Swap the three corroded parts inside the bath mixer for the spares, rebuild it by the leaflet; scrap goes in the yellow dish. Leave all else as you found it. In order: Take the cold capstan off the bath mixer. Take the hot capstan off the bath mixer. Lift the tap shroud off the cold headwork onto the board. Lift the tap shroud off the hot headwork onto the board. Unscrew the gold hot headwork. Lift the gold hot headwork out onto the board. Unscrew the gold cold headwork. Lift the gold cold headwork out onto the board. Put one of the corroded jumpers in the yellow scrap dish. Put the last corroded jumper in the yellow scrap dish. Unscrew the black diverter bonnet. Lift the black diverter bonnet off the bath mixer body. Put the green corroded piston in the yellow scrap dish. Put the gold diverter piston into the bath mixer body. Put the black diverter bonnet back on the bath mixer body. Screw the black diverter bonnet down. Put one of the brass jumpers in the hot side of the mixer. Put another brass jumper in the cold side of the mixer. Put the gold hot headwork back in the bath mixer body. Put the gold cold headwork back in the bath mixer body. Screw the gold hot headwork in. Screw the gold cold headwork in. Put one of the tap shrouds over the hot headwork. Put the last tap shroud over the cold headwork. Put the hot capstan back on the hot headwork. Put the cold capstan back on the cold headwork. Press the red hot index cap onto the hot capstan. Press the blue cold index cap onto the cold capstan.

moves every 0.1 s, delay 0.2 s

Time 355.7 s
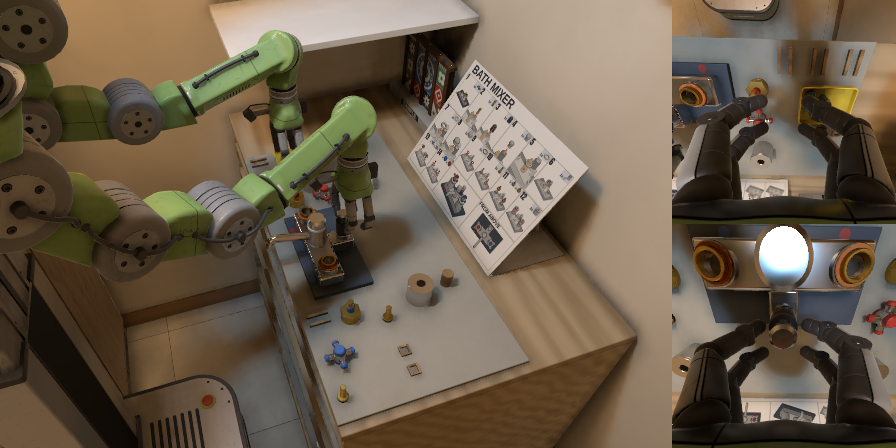C546 R509701447500600500445500584036t518474647i518526647m482526647r482474647e456645391 L473693493500600500467500595037t519526647i518474646m482474647r482526647e406639455

R493499502500458500500t500505500i500495500m500495500r500505500
R496499500500477500500t500509497i500487496m500487496r500513496
R499499499500497500500t500520491i500472487m500473487r500527487
R502499497500519500500t500525488i500465482m500469483r500531483
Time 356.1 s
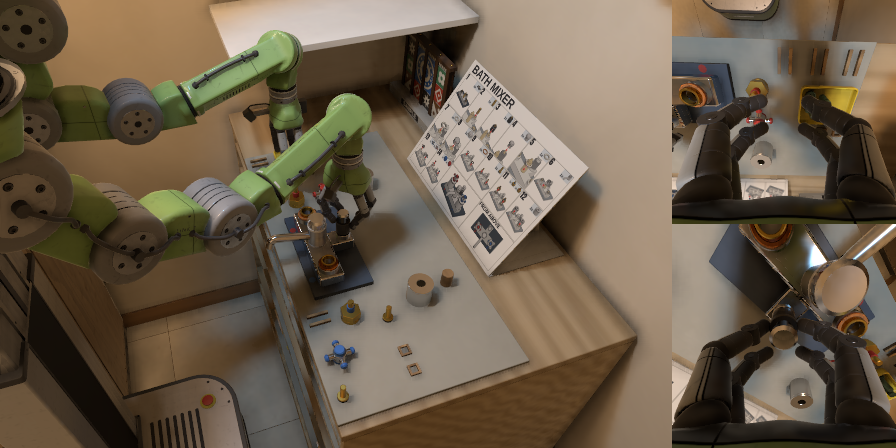C546 R506701449500600500405500530027t518478647i518522647m482520647r482481646e455644392 L473693493500600500467500595037t519526647i518474646m482474647r482526647e406639455

R504499496500535500500t500520491i500471486m500483491r500516491
R505498494500547500500t500520492i500472488m500488495r500511495
R505498493500554499500t500517493i500475490m500491497r500508497
R504498492500556499500t500516494i500477491m500493498r500507498
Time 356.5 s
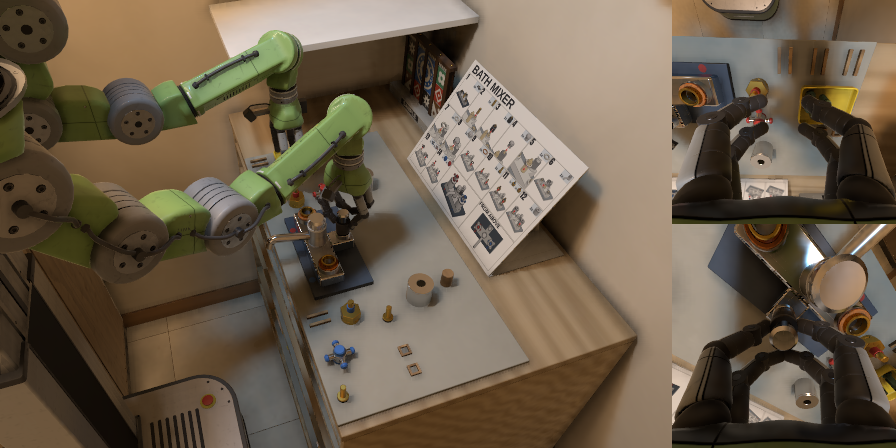C546 R508701448500600500427500568024t518480646i518520646m482506641r482495640e456645392 L473693493500600500467500595037t519526647i518474646m482474647r482526647e406639455

R502498490500557500500t500514495i500479493m500495498r500505499
R500498490500557500500t500513496i500481494m500497499r500503499
R499499490500556500500t501511497i500484495m500499500r500501500
R498499491500551500500t501509497i500486496m500501501r500499501
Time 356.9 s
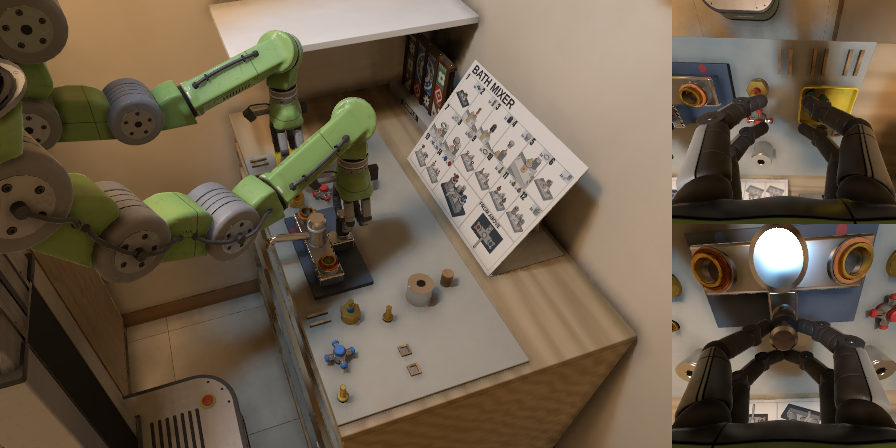C546 R509701445500600500501500600024t518480646i518521647m482506642r482494642e456647390 L473693493500600500467500595037t519526647i518474646m482474647r482526647e406639455

R497499493500542500500t500506498i500491498m500502501r500498501
R497499495500523500500t499502499i500497499m500500499r500500499
R499499498500503500500t499500500i500501500m500499499r500501499
R501499501500482500500t500499500m500500499r500500499
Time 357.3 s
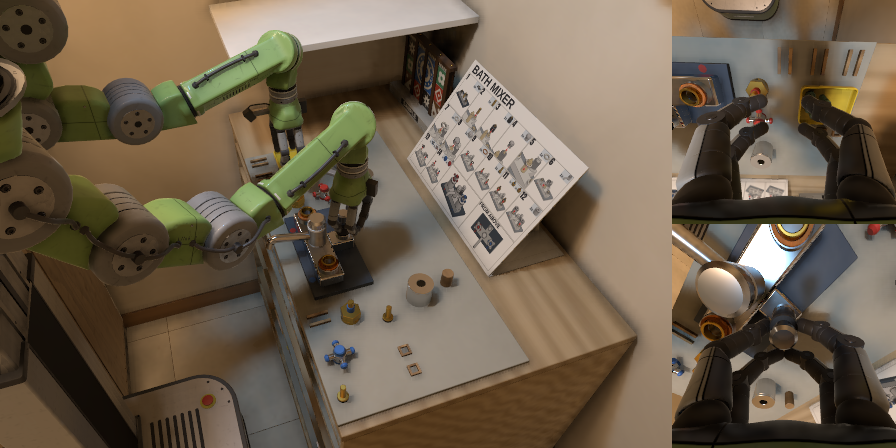C546 R509701442500600500555500584026t518479647i518521647m482508643r482492643e455649388 L473693493500600500467500595037t519526647i518474646m482474647r482526647e406639455

R502499504500465500500t500498500i500501500m500502500r500498500
R501500506500453500500t500498499i500502499m500503500r500497500
R500499507500446500500t500495499i500505499m500509501r500491501
R498499507500443500500t500495500i500505500m500514503r500486503
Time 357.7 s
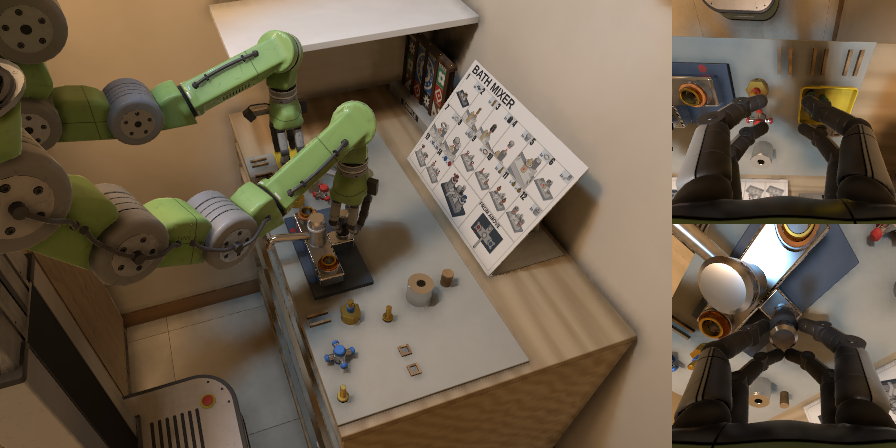C546 R510701444500600500524500597030t518477647i518523647m482508642r482491642e456647389 L473693493500600500467500595037t519526647i518474646m482474647r482526647e406639455

R496499507500443500500t501503500i500497500m500508504r500492504
R494499506500443500500t501504500i500496500
R494499505501444500500t500505500i500495500r500501502
R493499503501450500500t500504500i500495500
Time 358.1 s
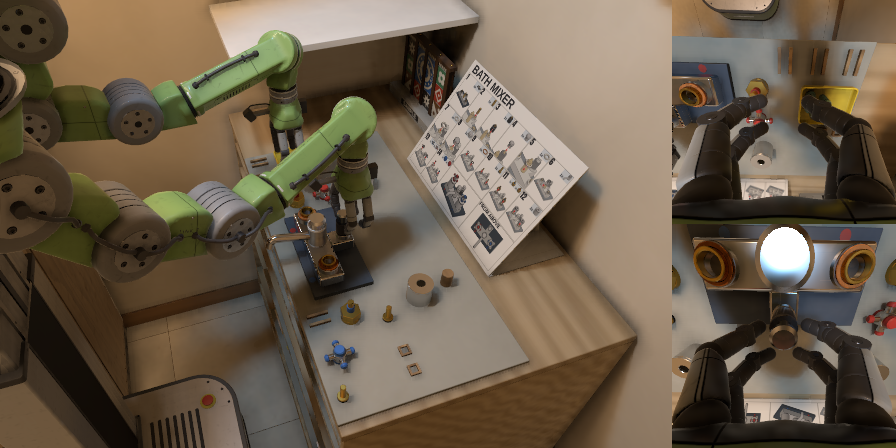C546 R509701447500600500445500583033t518475646i518525647m482520646r482480645e456645392 L473693493500600500467500595037t519526647i518474646m482474647r482526647e406639455

R494499502500458500500t500506498i500490497m500491497r500509497
R496499500500477500500t500519492i500473488m500473488r500526488
R499499499500497500500t500529485i500460477m500462477r500538477
R502499497500518500500t500525488i500464481m500474485r500526485
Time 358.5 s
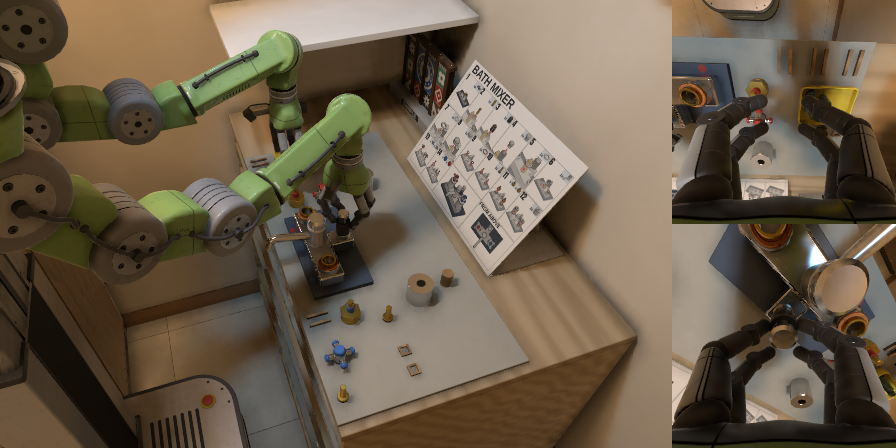C546 R506701449500600500404500529025t519479646i518521646m482509643r482490643e455644392 L473693493500600500467500595037t519526647i518474646m482474647r482526647e406639455

R504498496500535500500t500523491i500468485m500482491r500518491
R505498494500547500500t500520492i500471487m500485493r500515493
R505498492500554500500t500518493i500473489m500487494r500513494
R504498491500557499500t500516494i500476491m500490495r500510495
